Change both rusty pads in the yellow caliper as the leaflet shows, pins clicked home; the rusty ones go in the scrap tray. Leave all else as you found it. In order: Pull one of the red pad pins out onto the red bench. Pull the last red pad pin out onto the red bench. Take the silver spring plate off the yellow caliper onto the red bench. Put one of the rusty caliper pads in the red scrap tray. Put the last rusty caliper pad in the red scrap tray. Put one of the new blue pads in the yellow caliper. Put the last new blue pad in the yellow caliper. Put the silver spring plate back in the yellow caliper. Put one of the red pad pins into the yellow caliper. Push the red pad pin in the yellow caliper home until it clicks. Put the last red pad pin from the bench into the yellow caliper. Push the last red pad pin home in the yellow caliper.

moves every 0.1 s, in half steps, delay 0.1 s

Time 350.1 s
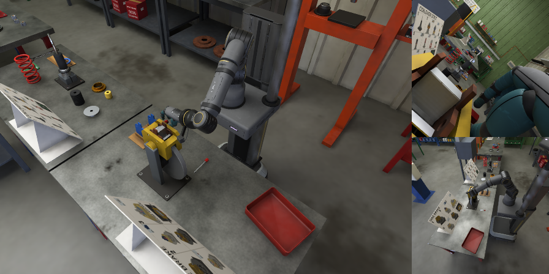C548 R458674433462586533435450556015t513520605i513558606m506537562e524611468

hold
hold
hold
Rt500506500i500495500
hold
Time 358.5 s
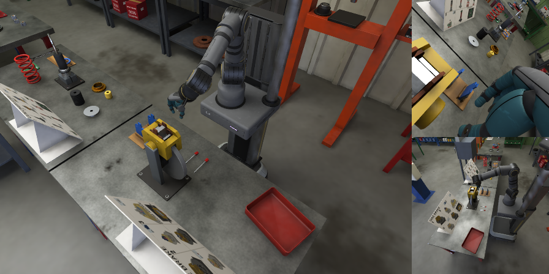C548 R467663432500600500425500566018t513518605i513561605m505537562e521602487

R431504444
R453506464
R476504482
hold
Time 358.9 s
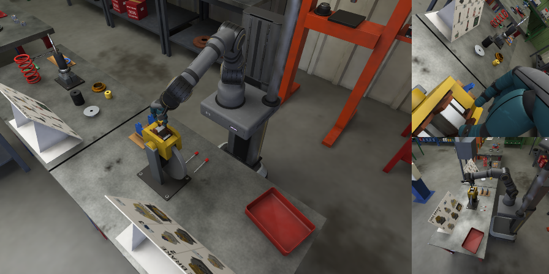C548 R454662421501600500425500566018t513518605i513561605m505537562e517609473

R498500500
hold
hold
R500514500
R500536500
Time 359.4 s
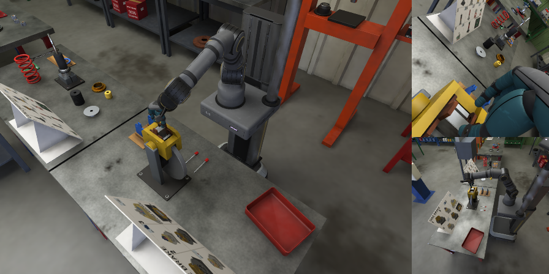C548 R453662421500600500425500566018t513518605i513561605m505537562e516609472

R502550498
R500552498
R500538500
hold
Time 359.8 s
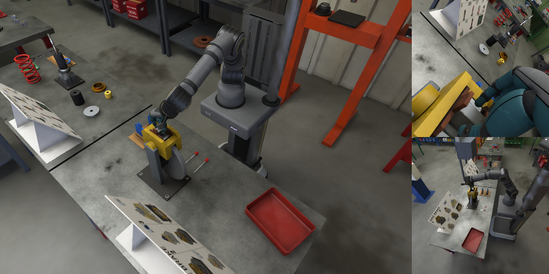C548 R454671420500600500425500566018t513518605i513561605m505537562e516610471

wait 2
Rt500502500
Rt500506500i500496500
Rt500506500
Rt500506500i500496500
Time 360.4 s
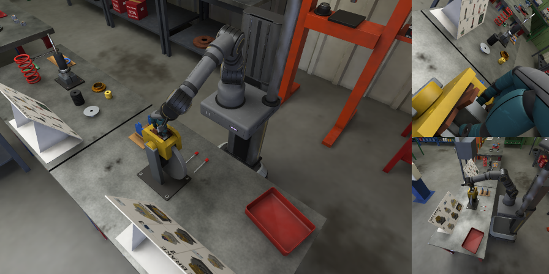C548 R454673420500600500425500566016t513520605i513560605m505537562e516610471

Rt500505500i500496500
Rt500505500i500496500
Rt500505500i500496500
Rt500500499
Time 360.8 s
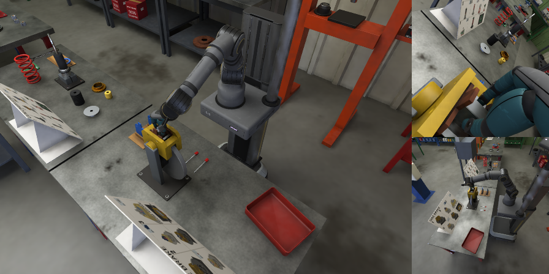C548 R454672420500600500425500566008t513526605i513556605m505537562e516610471

Rt501510496i502490497m500500499
Rt502520492i503481493m500500497
Rt503527488i505476489
Ri504476489m500500497
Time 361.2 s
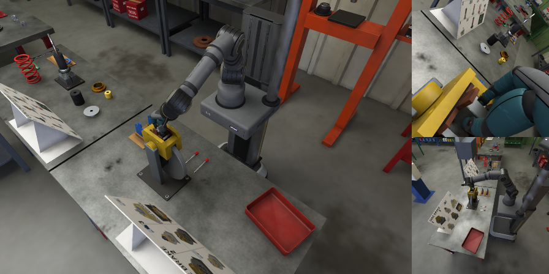C548 R454673420500600500425500566004t513528604i513553605m505537561e516610471

Rm500500497
hold
Rm500500497
hold
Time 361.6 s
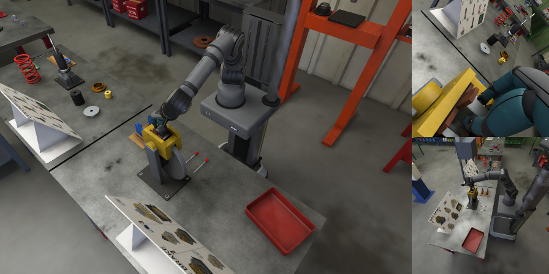C548 R454672420500600500425500566003t513530604i515553605m505537557e516610471

hold
R498484500t503524489m500500498
R498458500
R498432500
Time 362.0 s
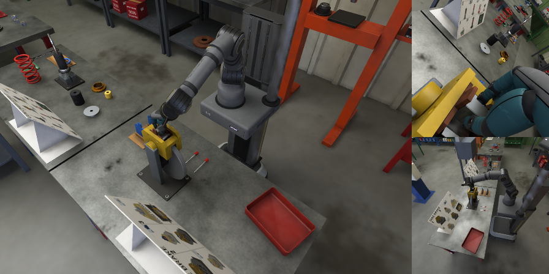C548 R454672420500600500425500566003t513530604i515553605m505537555e516610471

R500416502m500501498
R522418502
R554430502
R588454501
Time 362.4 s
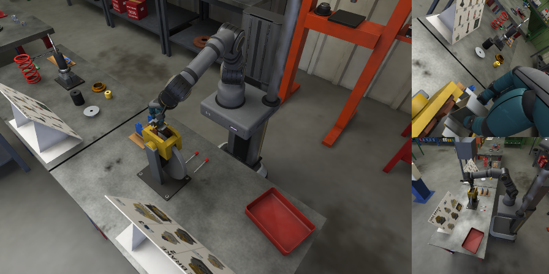C548 R455658421500600500425500566003t513530604i515553605m505538553e517609473

R610476501
R621494502
R625502502
R623516502
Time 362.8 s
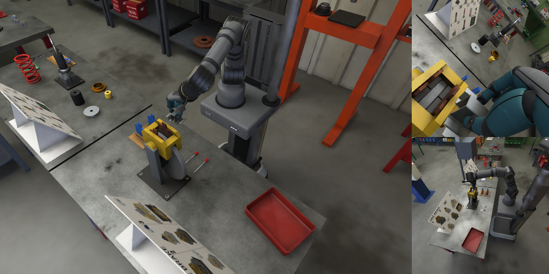C548 R473652421500600499425500566004t513530604i515553605m505538552e522605479

R619532502
R608556501t505524489
R592578500
R570598500
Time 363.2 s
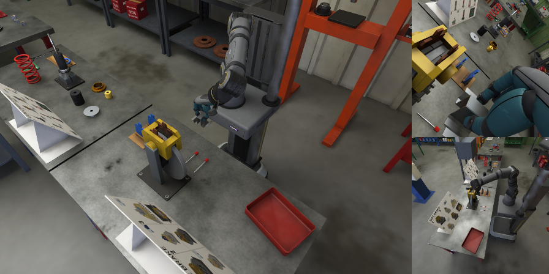C548 R495658421499600499424500566004t513530604i515553605m505538552e526603484

R548612502
R534618501
R524622502
R520622500
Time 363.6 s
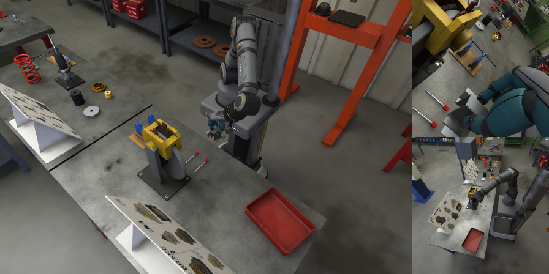C548 R506677421500600500425500566004t514530604i515553605m505538552e529605480

R520622500
R520622500
R520622502
R520622502
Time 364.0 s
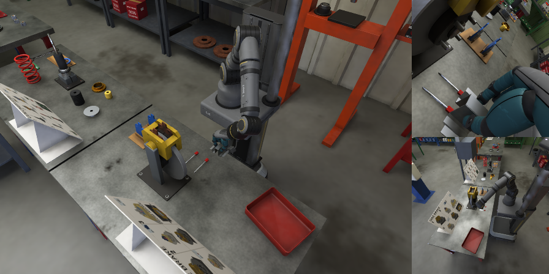C548 R511700421500600500425500566004t514530604i515553605m505538552e532610471

R520622502
R516614501
R512598501
R506576501
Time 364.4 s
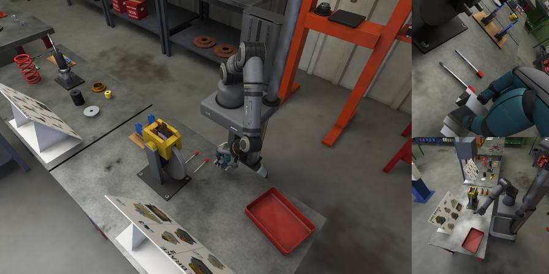C548 R515723421500600500425500566004t514530604i515553605m505538552e536619460

R502556502
R500536500
hold
hold
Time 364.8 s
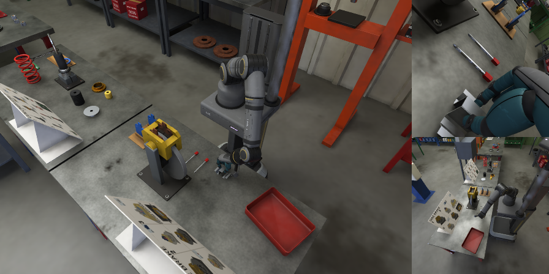C548 R516735421500600500425500566004t515530604i515553605m505538552e537626454

hold
hold
R498500502t502517494i501482493
Rt501505499i500495499
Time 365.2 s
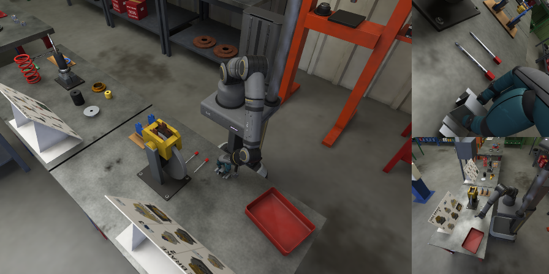C548 R516736421500600500425500566004t515530604i515553605m505538552e538627454

Rt500499500i501501500
R498500500i501502500
Rt500499500i501502500
Rt500498500i501502500
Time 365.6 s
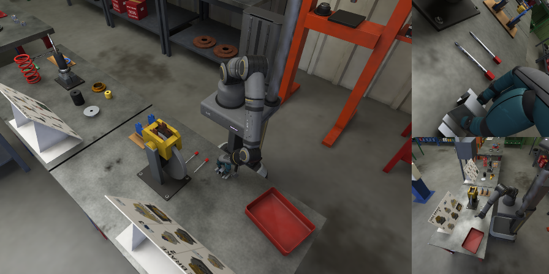C548 R516736421500600500425500566007t515527604i514555605m505538552e538627454

Rt499491500i500506500m500499502
Rt498491500i499506500m500499506
Ri498503500m500498506
R498494500m500499506
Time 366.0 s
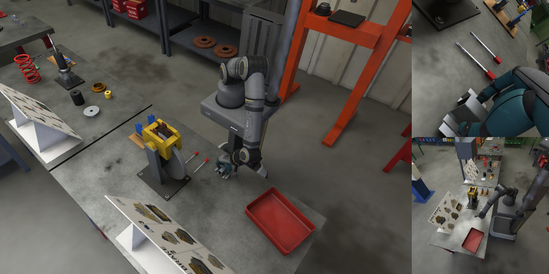C548 R516736421500600500425500566017t514520605i514561605m505537556e538627454

R498472500t499498500i499501500m500500504
R496444500t499498500m500501503
R490414501
R482394501m500500501
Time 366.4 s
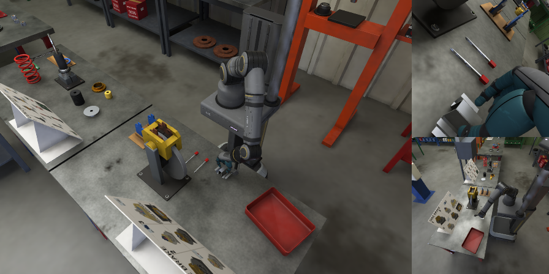C548 R516732421500600500425500566019t513517605i513562605m505536561e537624456

R478384502
R474380502
R474378502
R472378502
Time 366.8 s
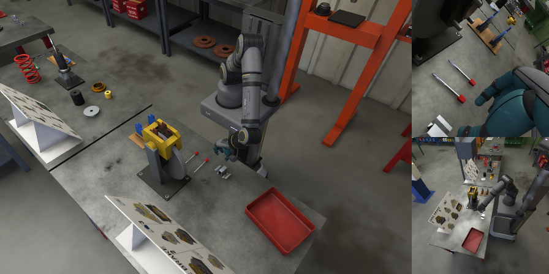C548 R512709421500600499424501566020t513517605i513562605m505537562e534613466

R472378502
R472378502
R468380501
R460382501
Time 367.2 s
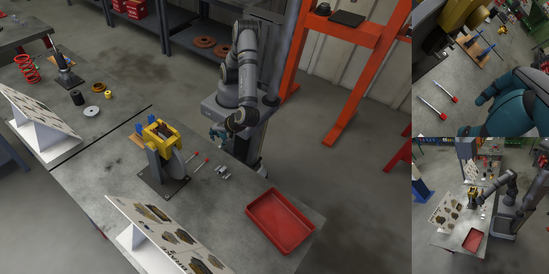C548 R507686422500600499425501566020t513517605i513562605m505537562e530606477

R444390503
R428400504
R410418505
R396436505
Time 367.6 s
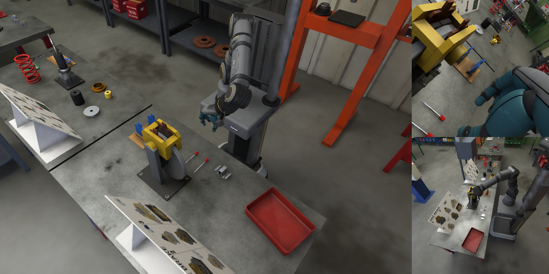C548 R497666422500600499425501566020t513517605i513562605m505537562e527603483

R384458506
R378476508
R376492508
R380502508
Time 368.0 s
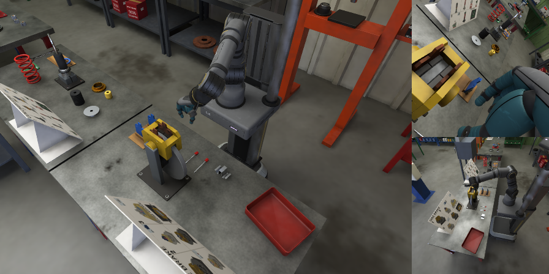C548 R476659423501600500425501566020t513517605i513562605m505537562e523604482

R398506506
R422506504500498502500
R456504504
R480502502
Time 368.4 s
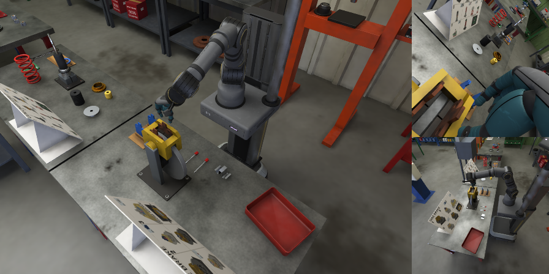C548 R460660424501600500424500566020t513517605i513562605m505537562e519606477

hold
R498500500
hold
R498502500
R500520500
R500538502500502500500
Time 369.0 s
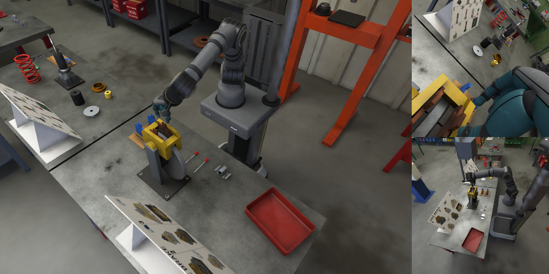C548 R457660424500600500424500565020t513517605i513562605m505537562e518606477

R500546502
R500542500
R500528500
hold
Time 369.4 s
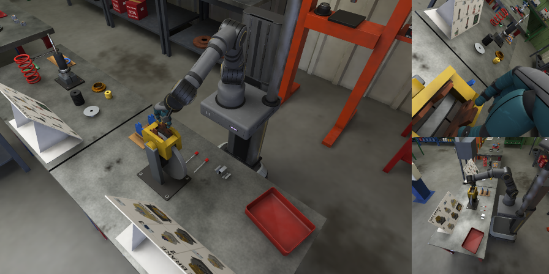C548 R457666424500600500425500566020t513517605i513562605m505537562e518607476

hold
hold
Rt500503500i500497500
Rt500505500i500495500
Rt500505500i500495500
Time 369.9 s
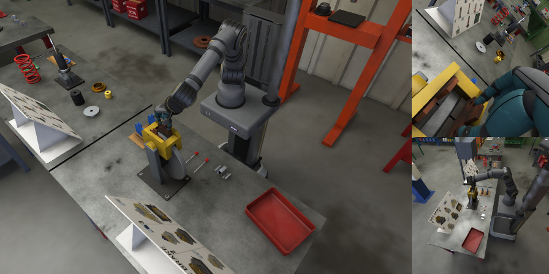C548 R457669424500600500425500566020t513517605i513562605m505537562e518607475

Rt500505500i500495500
Rt500504500i500495500
Rt500504500i500497500
Rt500504500i500500499
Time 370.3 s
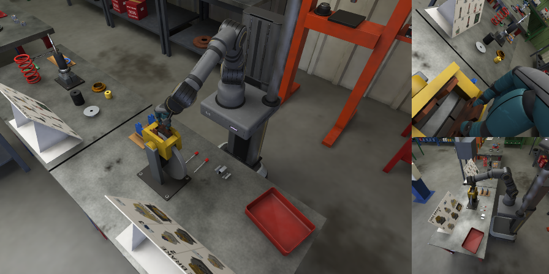C548 R457669424500600500425500566011t513523605i513556606m505537562e518607476

R498500500t500506499i501492498
Rt501518494i503479493m500500498
Rt503528487i505469486m500500497
Rt504531485i506469484
Rt504531485i506468484m500500497
hold
Rm500500497
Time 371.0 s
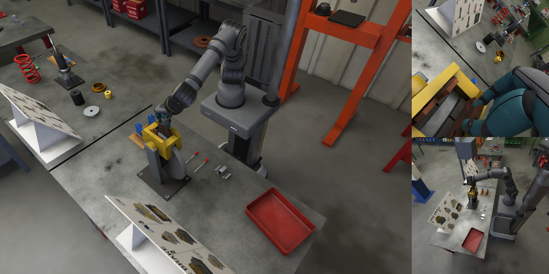C548 R457669424500600500425500566007t513526604i513554605m505537558e518607475

hold
hold
R498474500m500500498
R498448500
R498422500
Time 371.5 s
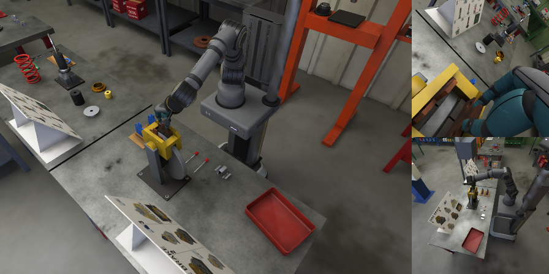C548 R457667424500600500425500566007t513526604i513554605m506537555e518607476

R500412502m500501498
R500406500
R506408496500496500500
R528424480500482500500
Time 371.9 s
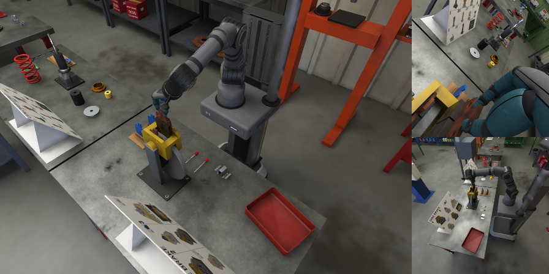C548 R457651424500600500425500566008t513526604i513554605m506538553e518606477

R555442461500466500500
R580464443500452500500
R591482434500444500500
R597494430500440500500
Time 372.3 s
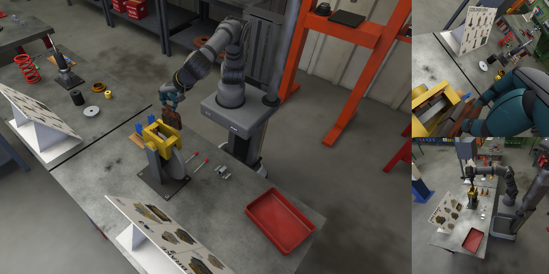C548 R468641416499600500412500547008t513526604i513554605m506538553e520605479

R599498430500438500500
R599498430500438498500
R599496430500438498500
R599496430500440498500
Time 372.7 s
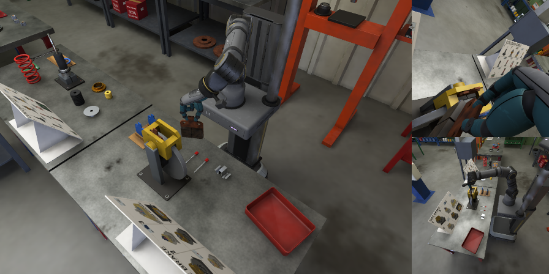C548 R487641403499600500400499509008t513526604i513554605m506538553e525604481

R599496430498438500500
R598496428498438500500
R598494428498438498500
R599496430500438498500
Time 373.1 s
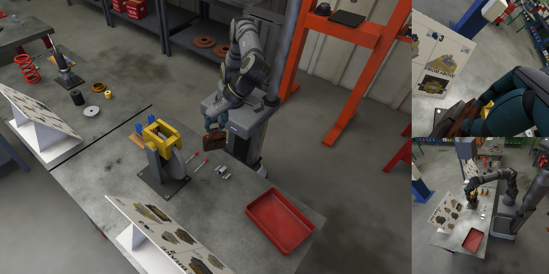C548 R505641390499600500405499470008t513526604i513554605m506538553e528605479

R597500430500438498500
R597508430498436498500
R595518430498432498500
R591534432498430498500
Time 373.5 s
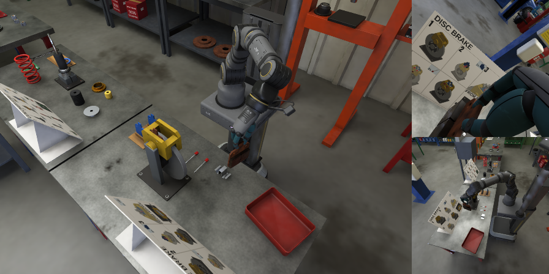C548 R524642377500600500424500435008t513526604i513554605m506538553e530608473

R585548437498428500500
R577566441498428498500
R570578448498428498500
R558592455500430498500
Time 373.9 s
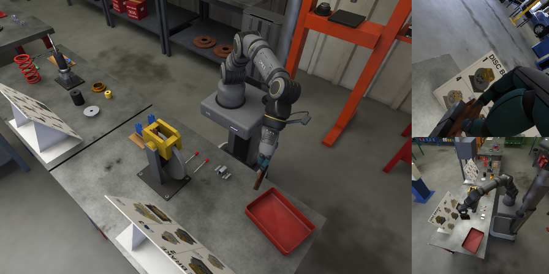C548 R540652365500600500461500408008t513526604i513554605m506538553e531612467

R551600462500432498500
R543606466500436498500
R540610469498438498500
R538610471498438498500
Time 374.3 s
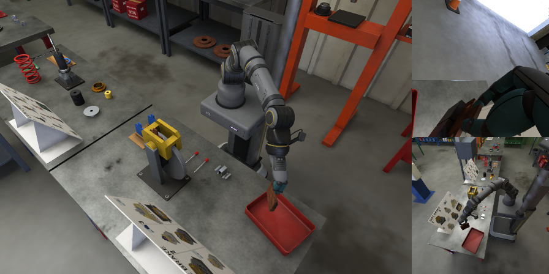C548 R551671358500600501503501400008t513526604i513554605m506538553e529617461

R538610471500438498500
R536608471500438498500
R534606473500442498500
R528588478498452498500
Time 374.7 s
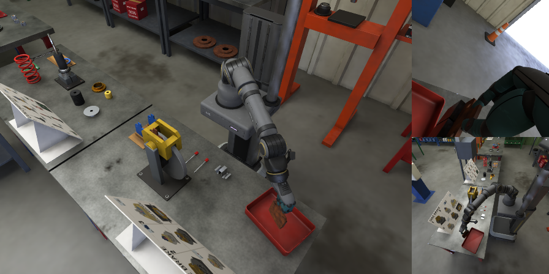C548 R558691352499600501541501409008t513526604i513554605m506538553e524629451

R521568482498462498500
R511538491500478498500
hold
hold
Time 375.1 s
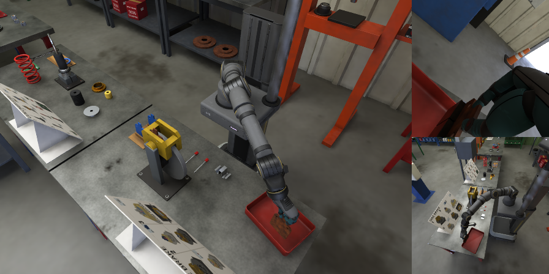C548 R562703349500600500560500420008t513526604i513554605m506538553e523644443

hold
hold
R498520502498498500500
R496546504498496500500
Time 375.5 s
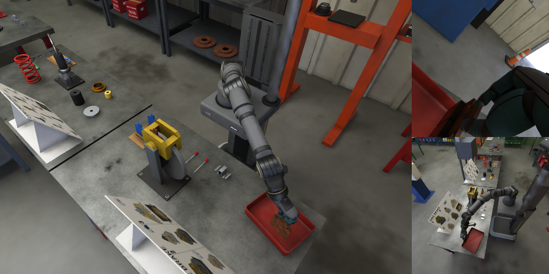C548 R562704349500600500560500420008t513526604i513554605m506538553e523644443

R497566506500494500500
R499566506
R507554511
R518540519498498500500
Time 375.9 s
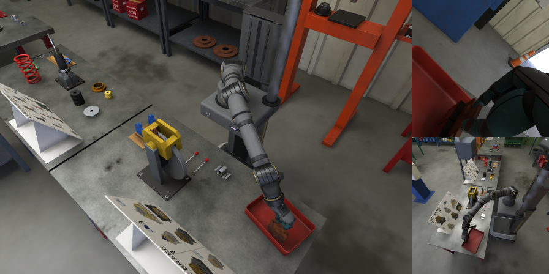C548 R562715350500600500562500422008t513526604i513554605m506538553e522648442

R533524529
R543516539
R550522542
R550530542
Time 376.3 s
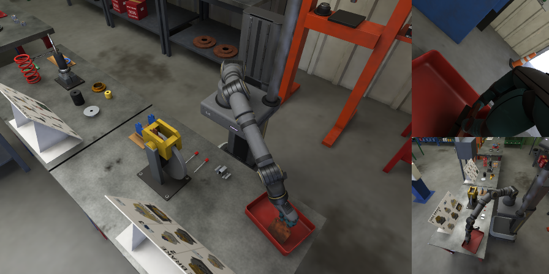C548 R568720355500600499563499422008t514526604i513554605m506538553e523646443

R543538539
R539546535
R533550529
R528552524
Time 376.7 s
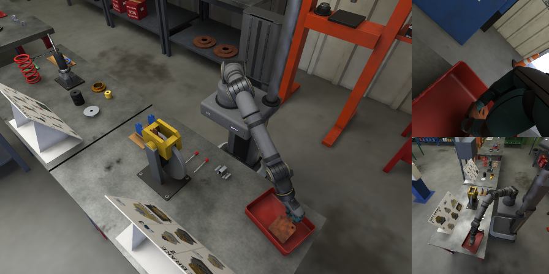C548 R577728362500600499563499422008t514526604i513554605m506538553e527644443

R519548516
R513542513
R507526507
hold
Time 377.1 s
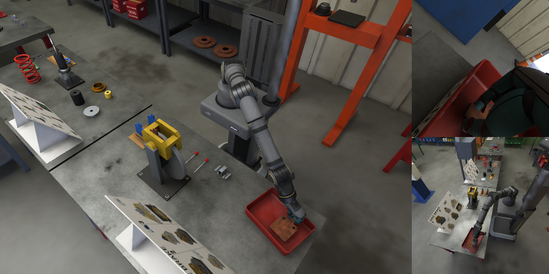C548 R580736365500600499563499422007t514526604i513553605m506538553e530647442

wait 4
R500496502
hold
R500496502
hold
hold
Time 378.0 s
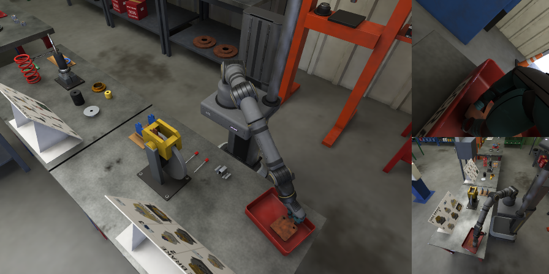C548 R581737365500600499563499422007t514526604i513553605m506538553e530648442

Rt501517494i503483494
R498500500t499500500i500499500
Rt500499500i500501500
Rt500499500i500501500
Rt500499500i500502500
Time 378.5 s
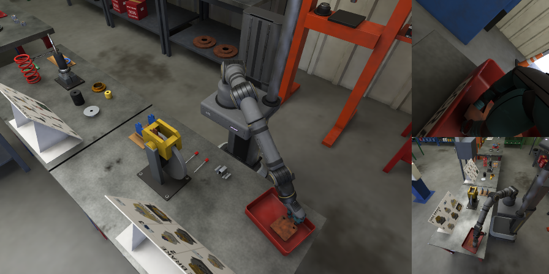C548 R581737365500600499563499422011t513523605i513556606m506538553e530648442

Rt500498500i500502500
Rt500491499i500508499m500499503
Rt500492500i500506500m500499506
Rt500495500i500504500m500499507
R498494502t500499500m500500505
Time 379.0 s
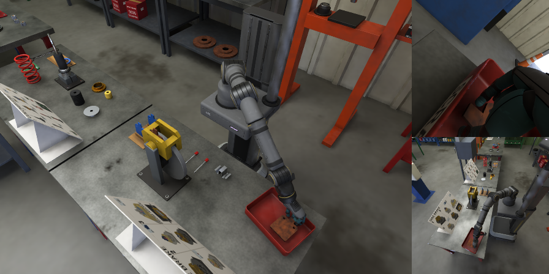C548 R581737365500600499563499422021t513516604i513562605m506536557e530648442

R498470502t500501500m500500504
R496442502
R488412505
R477394510
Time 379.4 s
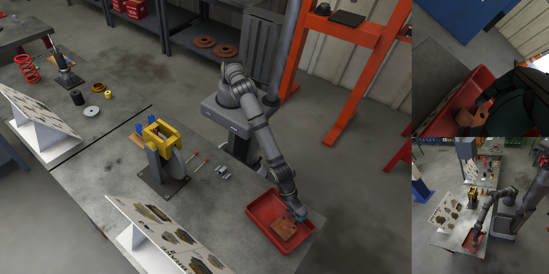C548 R581731365500600499563499422021t513516604i513563605m506536562e530645443

R463384513502498500500
R453384520502496500500
R446386521
R444386523502496500500
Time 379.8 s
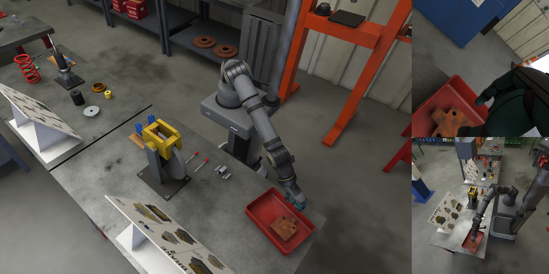C548 R574710368500600499564499423021t513516604i513563605m506536562e524632449

R444386523502496500500
R444386523502496500500
R442386523500496500500
R440386523502496500500
